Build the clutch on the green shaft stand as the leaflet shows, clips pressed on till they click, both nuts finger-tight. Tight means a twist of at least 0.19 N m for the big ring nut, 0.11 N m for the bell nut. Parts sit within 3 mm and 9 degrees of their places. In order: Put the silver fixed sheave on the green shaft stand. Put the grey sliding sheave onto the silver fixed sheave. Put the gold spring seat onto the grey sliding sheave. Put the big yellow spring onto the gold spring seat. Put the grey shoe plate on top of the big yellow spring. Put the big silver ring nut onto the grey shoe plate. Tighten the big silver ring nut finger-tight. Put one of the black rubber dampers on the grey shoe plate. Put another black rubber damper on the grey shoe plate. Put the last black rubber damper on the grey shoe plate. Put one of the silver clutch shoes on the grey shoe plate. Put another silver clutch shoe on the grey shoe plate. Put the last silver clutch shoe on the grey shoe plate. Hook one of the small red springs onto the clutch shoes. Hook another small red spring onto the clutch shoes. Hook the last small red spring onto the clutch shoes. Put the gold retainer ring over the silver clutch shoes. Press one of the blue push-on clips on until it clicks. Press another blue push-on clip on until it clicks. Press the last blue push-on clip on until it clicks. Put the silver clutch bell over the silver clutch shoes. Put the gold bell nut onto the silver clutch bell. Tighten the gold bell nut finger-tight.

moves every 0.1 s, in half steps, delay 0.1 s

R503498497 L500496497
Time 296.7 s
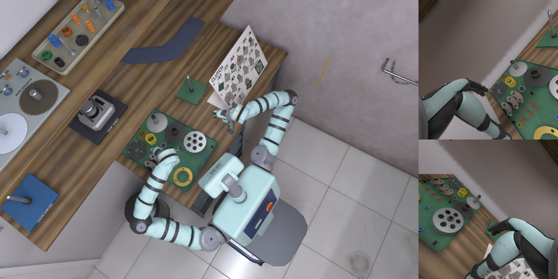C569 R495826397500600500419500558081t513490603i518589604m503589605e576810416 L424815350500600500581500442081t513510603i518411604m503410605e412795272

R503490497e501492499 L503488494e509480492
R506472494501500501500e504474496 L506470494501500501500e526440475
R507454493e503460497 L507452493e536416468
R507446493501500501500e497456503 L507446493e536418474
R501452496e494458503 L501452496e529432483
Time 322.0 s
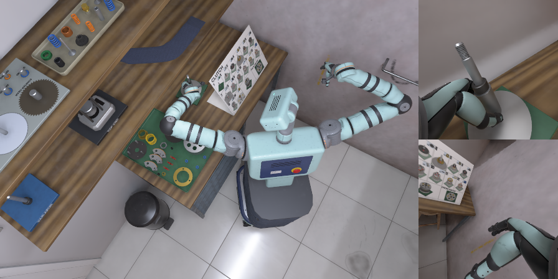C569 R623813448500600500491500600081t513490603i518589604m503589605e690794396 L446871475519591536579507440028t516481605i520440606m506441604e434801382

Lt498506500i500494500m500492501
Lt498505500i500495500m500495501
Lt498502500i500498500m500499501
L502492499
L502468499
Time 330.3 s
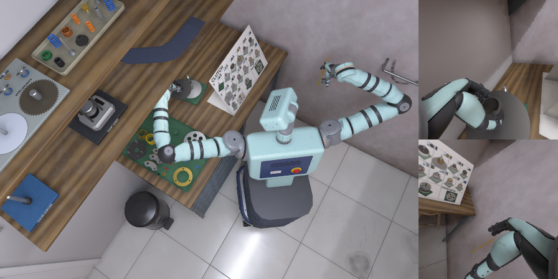C569 R623813448500600500491500600081t513490603i518589604m503589605e690794396 L437827450547586520539500408034t513484604i520439605m505438605e435796346

hold
hold
L509494518499500503500
L516496541
L521498558500500504500
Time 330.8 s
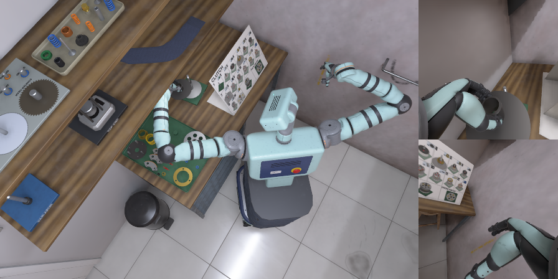C569 R623813448500600500491500600081t513490603i518589604m503589605e690794396 L438827453546587519539500408033t513484604i520439605m505438605e435796351

L524498566
L525496570500500504500
L525496565500500504500t501480495
L523496558501498504500
L518494547501498504500
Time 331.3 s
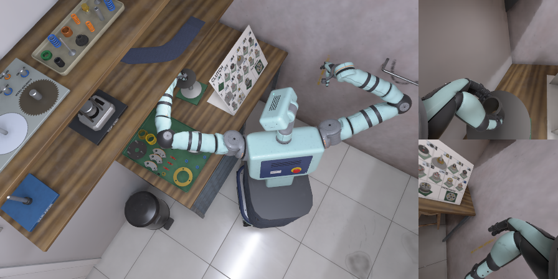C569 R623813448500600500491500600081t513490603i518589604m503589605e690794396 L444828471543589518539500408033t513484604i520439605m505438605e433795368

L510492526
L505496507
L501514497
L500532496
L501542497
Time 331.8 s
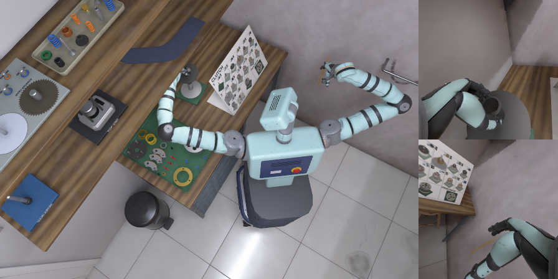C569 R623813448500600500491500600081t513490603i518589604m503589605e690794396 L446831476542589518540500408033t513484604i520439605m505438605e434796372

L501546497
L501546497
L503538497e501500508
L503520497
hold
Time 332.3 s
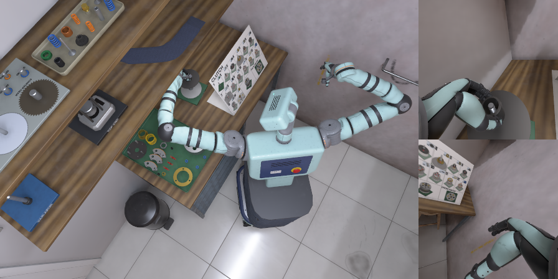C569 R623813448500600500491500600081t513490603i518589604m503589605e690794396 L446844476542589518539501408033t513484604i520439605m505438605e433797372

hold
hold
hold
hold
L501492497
hold
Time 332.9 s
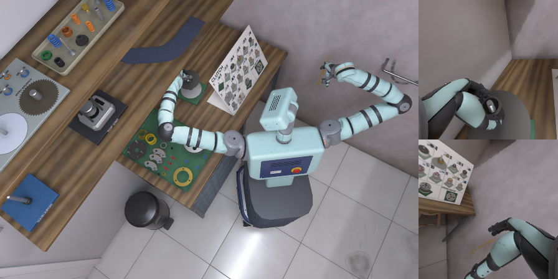C569 R623813448500600500491500600081t513490603i518589604m503589605e690794396 L446845476542589518540501408033t513484604i520439605m505438605e433797372

hold
hold
L503498497500500504500
L502502495498500507500
L502508495498500505500
L503514497
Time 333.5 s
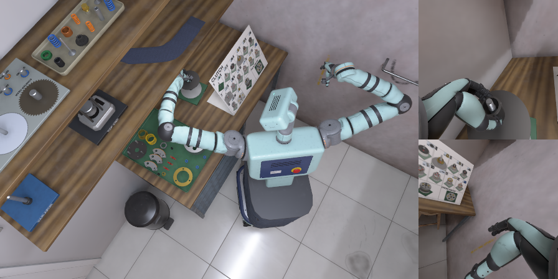C569 R623813448500600500491500600081t513490603i518589604m503589605e690794396 L446847476539591518540501408033t513484604i520439605m505438605e433797373

L503516497
L501514497
L501506497
hold
hold
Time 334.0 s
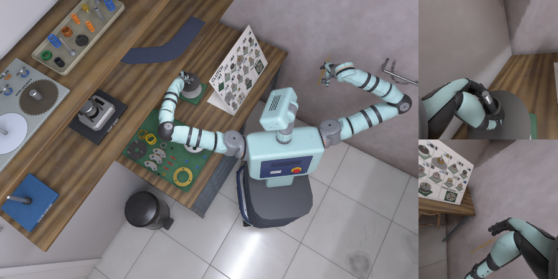C569 R623813448500600500491500600081t513490603i518589604m503589605e690794396 L446851476539591517540501408033t513484604i520439605m505438605e433798373

hold
L503512497
L504534499
L502542499
L501542497
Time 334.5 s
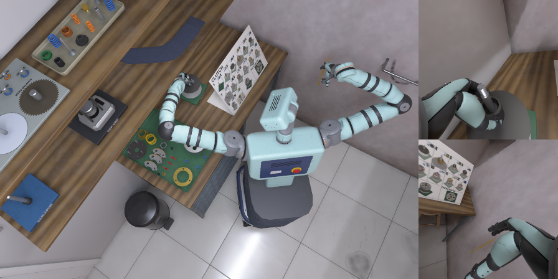C569 R623813448500600500491500600081t513490603i518589604m503589605e690794396 L446858476539591517539501408033t513484604i520439605m505438605e433799375

L500536496
L503526497
L501510497
hold
hold
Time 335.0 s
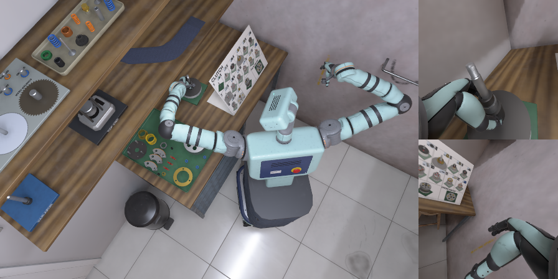C569 R623813448500600500491500600081t513490603i518589604m503589605e690794396 L446865476538591517540501408033t513484604i520439605m505438605e433801377

L503494497
hold
L501496497t500485497i499507499m500508498
Lt500495499i499502499m500503499
Lt500501500i500499500m500499500
Lt500501500i500499500m500499500
Lt500502500i500498500m500498500
Lt500502500i500498500m500498500
Lt500505500i500494500m500494500
Lt500506500i500494500m500494500
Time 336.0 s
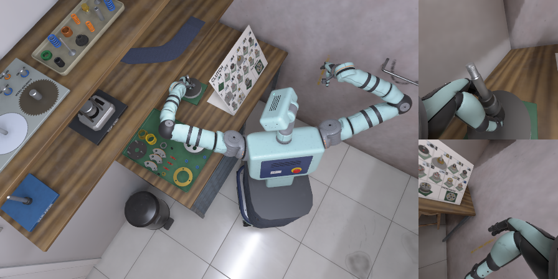C569 R623813448500600500491500600081t513490603i518589604m503589605e690794396 L446865476538591517540501408039t512487604i520436605m505435606e433801377

Lt500504500
hold
L500492496i500499500
L493472488500494500500
L482456477500486500500t500502500i500498500m500498499
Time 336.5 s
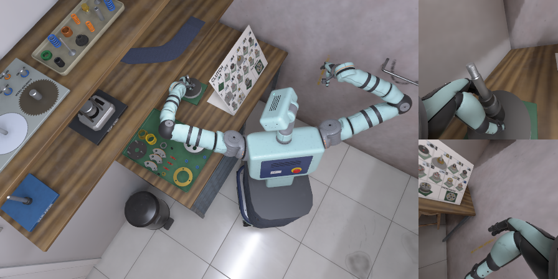C569 R623813448500600500491500600081t513490603i518589604m503589605e690794396 L446864475538591517540501408050t512492604i520430605m505430606e433800375

L465470460500476500500t500505500i500494500m500495499
L450494444500468500500i500495500m500495500
L446506438497464499500
L446508438497464499500
L444508440498462501500
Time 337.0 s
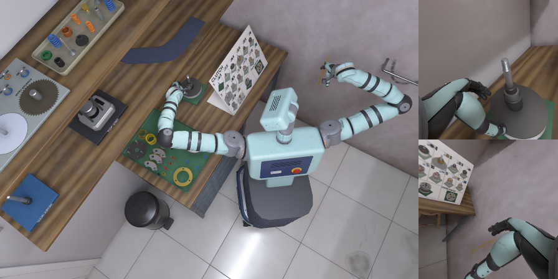C569 R623813448500600500491500600081t513490603i518589604m503589605e690794396 L435860465533591526561500420059t512496604i520425605m505425605e433798364

L444508440498462501500
L446508438500464500500
L446506438500464500500e507500463
L444506438498462501500
L446508439498462501500
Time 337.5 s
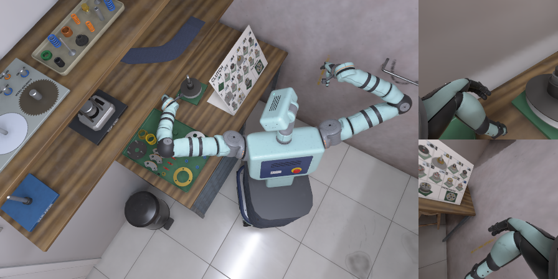C569 R623813448500600500491500600081t513490603i518589604m503589605e690795396 L417863447522591536586499449060t512497604i520425605m505424605e435796350

L446508439498462501500
L446506439498462501500
L446508439498464501500
L444508440498464501500
L445506442498462501500
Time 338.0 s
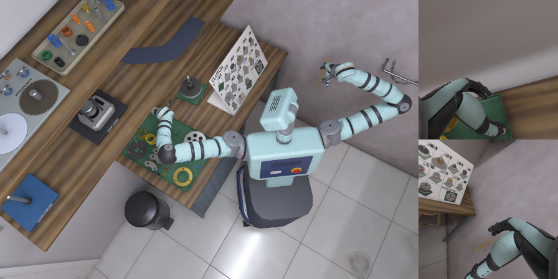C569 R623813448500600500491500600081t513490603i518589604m503589605e690795396 L401867431508591540598499483060t512497604i520425605m505424605e437794344

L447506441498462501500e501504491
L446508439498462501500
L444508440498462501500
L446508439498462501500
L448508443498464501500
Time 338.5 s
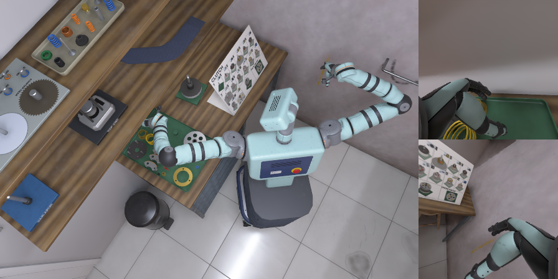C569 R623813448500600500491500600081t513490603i518589604m503589605e690794396 L385870415494592539598499519060t512497604i520425605m505424605e437794342

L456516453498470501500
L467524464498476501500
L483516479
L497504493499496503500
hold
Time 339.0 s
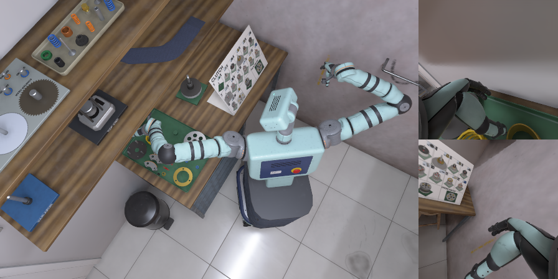C569 R623813448500600500491500600081t513490603i518589604m503589605e690794396 L375875406486592536592499539060t512497604i520425605m505424605e436795345

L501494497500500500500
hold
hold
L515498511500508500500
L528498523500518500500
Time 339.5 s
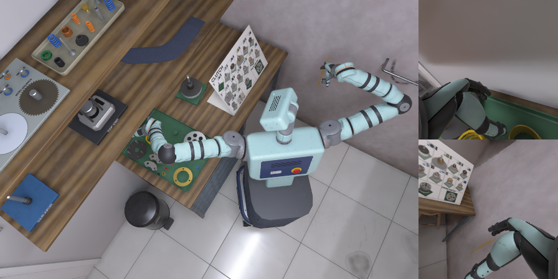C569 R623813448500600500491500600081t513490603i518589604m503589605e690794396 L375874406486592536592499539060t512497604i520425605m505424605e436795345

L538496530500524500500
L541494533500526500500
L538496530500524500500
L532498526502520499500e499506496
L519496516502512499500
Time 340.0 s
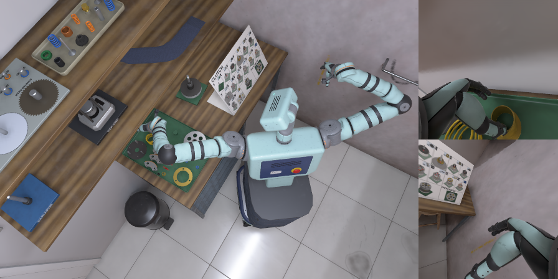C569 R623813448500600500491500600081t513490603i518589604m503589605e690794396 L385874415493592538598500518060t512497604i520425605m505424605e436795344

hold
L501496497500502500500
hold
hold
L504510499
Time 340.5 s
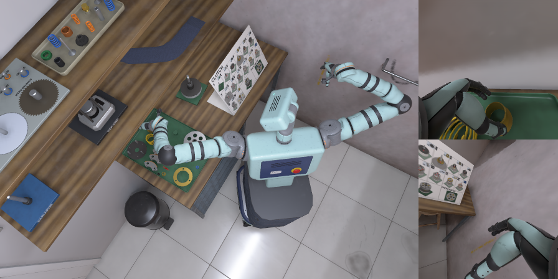C569 R623813448500600500491500600081t513490603i518589604m503589605e690794396 L387874416495592539599499514060t512497604i520425605m505424605e436795344

L504522500501500502500
L504524500
L501520497
L501510497
hold
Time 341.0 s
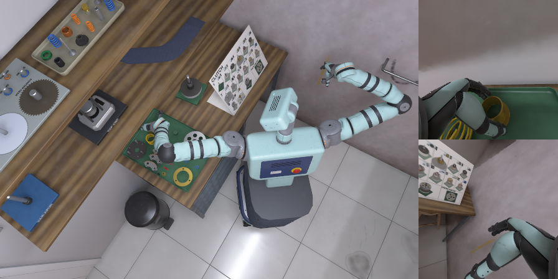C569 R623813448500600500491500600081t513490603i518589604m503589605e690794396 L387880416494592539599500514060t512497604i520425605m505424605e435796347

hold
Lt500497500i500504500m500503500
Lt500491500i500509500m500508500
Lt500488500i500512500m500512500
Lt500498500i500501500m500501500
Lt501495500i500503500m500502499
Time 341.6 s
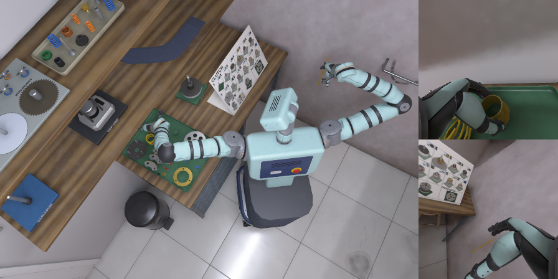C569 R623813448500600500491500600081t513490603i518589604m503589605e690794396 L387880416494592539599500514043t512489605i520434605m505433606e435796347

Lt501490499i500504500m500503499
Lt501486498i499508499m500507498
Lm500506499
Lt501487498i499509499m500507499
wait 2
L504474500
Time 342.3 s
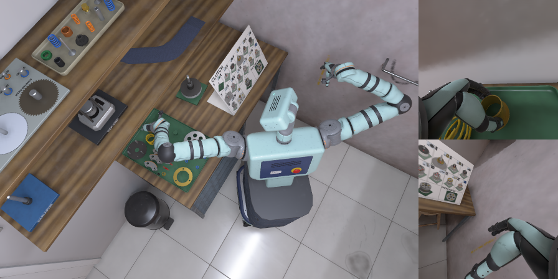C569 R623813448500600500491500600081t513490603i518589604m503589605e690794396 L387880416494592539599500514040t513487604i520435605m505434605e435796347

L512452508500502500500
L528444528500510500500
L546444546500518500500
L557446557500522500500
L561446564500524500500
